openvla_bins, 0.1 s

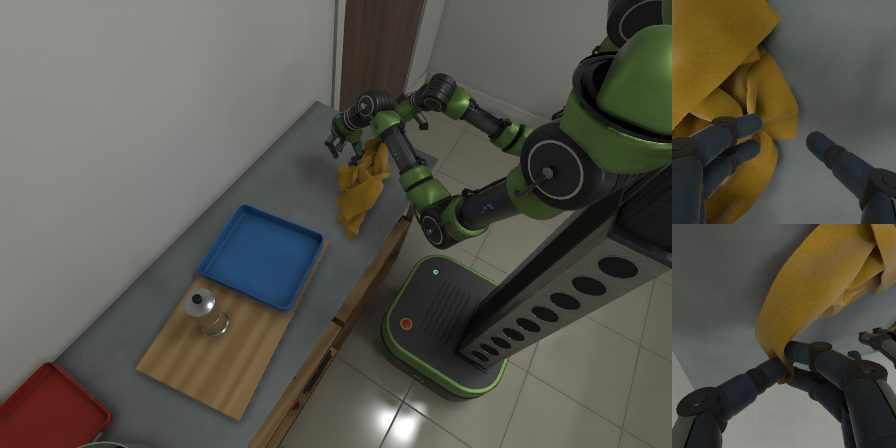R 139 -290 1207, -67 46 59, -21 64 -74, 0, tips 0 -5 141, 12 8 144, -12 7 144. L 25 -202 1165, -4 53 85, -93 -34 17, 36, tips 0 27 146, 12 -26 147, -12 -26 146. Base. Camera 978, 4 -52 -85

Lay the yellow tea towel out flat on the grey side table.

128 128 128 128 128 128 0 128 128 128 128 128 128 128 128 128 129 127 130 126 136 139 63 128 129 129 128 127 129 128 127 129 128 128 128
